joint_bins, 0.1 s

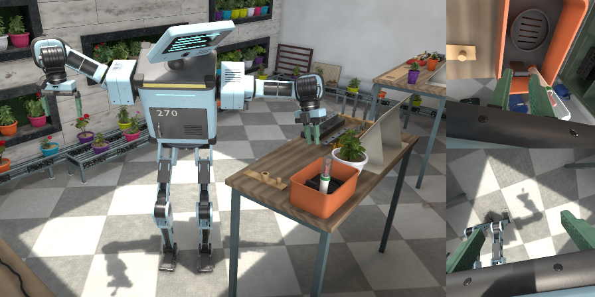R joints 14 122 30 108 124 -91 31, 417 -387 306, 0 0 -100, 0 -100 0, 110. L joints -13 86 62 111 81 -95 152, 428 553 215, 30 16 -94, 65 69 32, 25. Torso joints 381. Base. Camera 1705 228 807, -90 -1 -44, -2 100 1

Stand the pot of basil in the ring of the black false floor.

128 128 128 128 128 128 128 255 128 111 130 143 111 122 131 57 128 128 128 128
